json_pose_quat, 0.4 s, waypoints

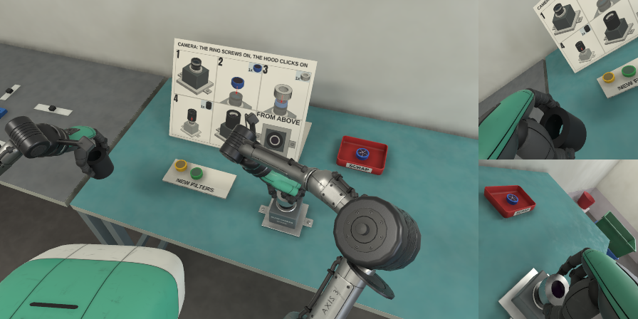R 530 -284 901, 0 -1 -100, -9 -100 0, 27, tips 16 18 124, 16 75 125, 7 45 63, -10 43 56, -22 42 51. L 595 179 972, 0 0 -100, -99 17 0, 49, tips 16 -13 124, 24 -78 125, 6 -76 125, -10 -43 56, -22 -42 51. Camera 30 -218 1636, 64 5 -77, 1 -100 -6
{"right": {"position": [0.530, -0.284, 0.901], "rotation": [0.002, 0.999, -0.047, 0.001], "gripper": 0.027, "thumb": [0.016, 0.018, 0.124], "index": [0.016, 0.075, 0.125], "middle": [0.007, 0.045, 0.063], "ring": [-0.010, 0.043, 0.056], "little": [-0.022, 0.042, 0.051]}, "left": {"position": [0.595, 0.179, 0.972], "rotation": [0.001, 0.644, -0.765, 0.000], "gripper": 0.049, "thumb": [0.016, -0.013, 0.124], "index": [0.024, -0.078, 0.125], "middle": [0.006, -0.076, 0.125], "ring": [-0.010, -0.043, 0.056], "little": [-0.022, -0.042, 0.051]}}

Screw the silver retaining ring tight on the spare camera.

{"right": {"position": [0.529, -0.284, 0.900], "rotation": [0.002, 0.999, -0.042, 0.000], "gripper": 0.036, "thumb": [0.016, 0.010, 0.125], "index": [0.016, 0.082, 0.126], "middle": [0.007, 0.044, 0.065], "ring": [-0.010, 0.042, 0.057], "little": [-0.022, 0.041, 0.052]}, "left": {"rotation": [0.001, 0.642, -0.767, 0.001], "gripper": 0.035, "thumb": [0.019, -0.055, 0.111], "index": [0.021, -0.055, 0.120], "middle": [0.006, -0.057, 0.119], "little": [-0.021, -0.041, 0.052]}}
